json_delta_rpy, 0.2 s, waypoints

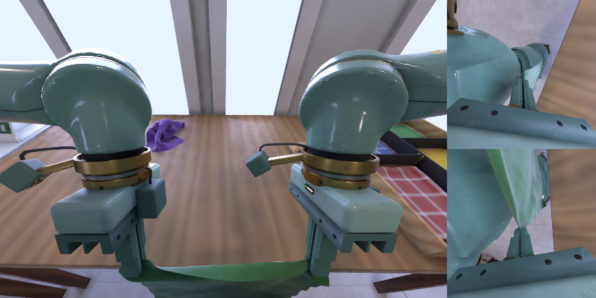R 278 -126 183, -49 0 -87, 87 0 -49, 2. L 277 119 185, -49 0 -87, 87 0 -49, 2. Base. Head 0 42. Camera 228 0 432, 74 0 -67, 0 -100 0

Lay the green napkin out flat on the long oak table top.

{"right": {"position": {"x": 23.4, "y": 0.5, "z": -19.9}, "rotation": {"roll": 0.0, "pitch": -1.7, "yaw": 0.0}, "grip": 0.00}, "left": {"position": {"x": 23.8, "y": 0.0, "z": -21.1}, "rotation": {"roll": 0.0, "pitch": -1.7, "yaw": 0.0}, "grip": 0.03}, "base": {"forward": 0.0, "left": -0.1, "turn_left": 0.0}, "head": {"pan": 0.1, "tilt": 0.0}}
